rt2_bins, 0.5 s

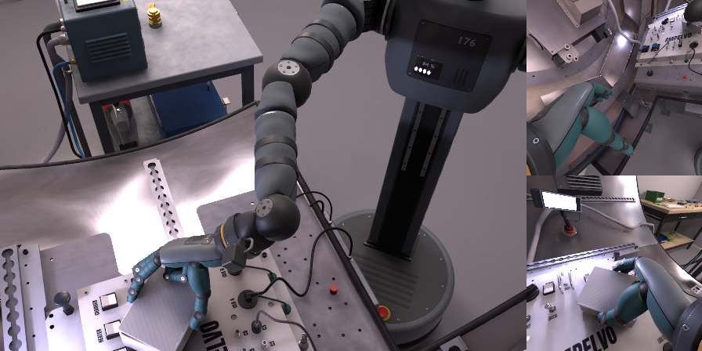R 692 -254 94, 54 -10 -84, 2 -99 13, 81, tips 15 -1 124, 24 99 125, 6 92 125, -10 42 58, -22 41 53. L 379 195 324, 0 0 -100, -100 0 0, 96, tips 15 12 123, 21 -106 124, 4 -106 125, -13 -107 122, -28 -104 102. Camera 981 29 830, -60 -27 -76, -41 91 0

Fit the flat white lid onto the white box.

0 127 127 128 128 128 128 79 128 128 128 127 127 128 128 132 128 128 128 128 128 128 128 128 128 128 128 128 128 0 128 128 128 128 128 128 128 128 128 128 128 128 128 128 128
